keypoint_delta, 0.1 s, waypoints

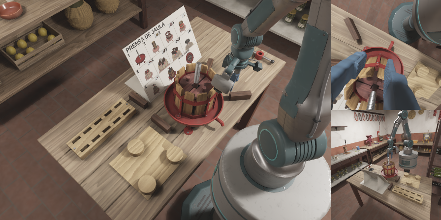R 241 763 616, -1 100 0, -52 -1 -85, 42. Base. Camera 1029, 0 83 55, 100 1 0

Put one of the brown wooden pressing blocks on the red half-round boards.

R558527537492498505515500494 B500501500
